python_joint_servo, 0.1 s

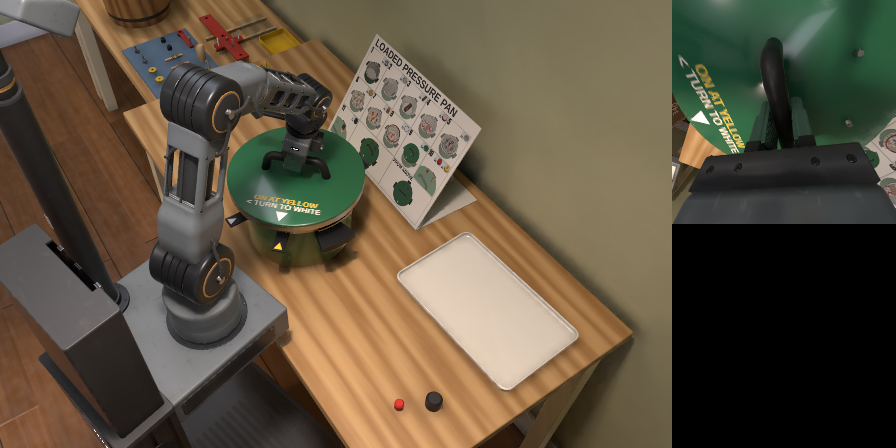R joints -12 12 118 14 55 62, 415 112 233, -11 18 -98, 85 52 0, 20. Torso joints 543. Base. Camera -262 -660 1254, 46 44 -77, 69 -73 0
arm.servo_j([-0.204, 0.214, 2.053, 0.243, 0.962, 1.077])
arm.gripper.move(0.020)
torso.move(0.543)
base.move(0.000, 0.000, 0.000)

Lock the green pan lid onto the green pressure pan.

arm.servo_j([-0.204, 0.222, 2.056, 0.245, 0.951, 1.074])
arm.gripper.move(0.001)
